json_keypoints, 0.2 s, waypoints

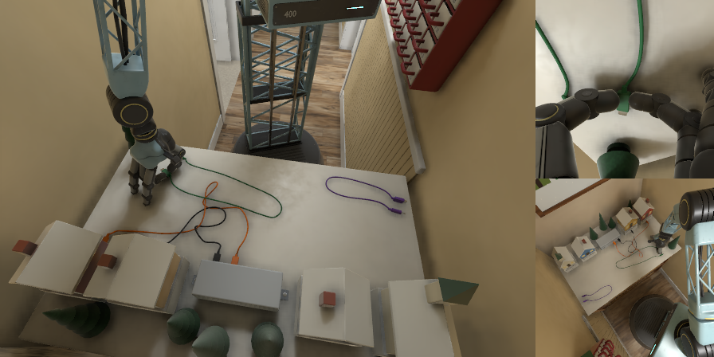R 420 -506 14, 1 -1 -100, 61 -79 1, 10, tips 0 -18 158, 30 102 173, 0 15 160, -30 101 173. Base. Camera 923 -321 676, -52 15 -84, 24 97 2
{"arm": {"points": [419.3, -504.7, 133.9, 411.2, -494.2, 13.8, 429.6, -517.7, 14.2], "thumb": [0.0, -18.4, 158.3], "index": [30.3, 102.5, 173.2], "middle": [0.0, 14.8, 160.3], "ring": [-30.3, 101.5, 173.4]}, "base": [0.0, 0.0, 0.000]}

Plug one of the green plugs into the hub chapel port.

{"arm": {"points": [421.1, -507.1, 131.7, 415.2, -499.3, 11.7, 427.3, -515.2, 11.8], "thumb": [0.0, -14.2, 156.0], "index": [30.3, 98.8, 174.8], "middle": [0.0, 7.9, 156.7], "ring": [-30.3, 96.0, 175.5]}}
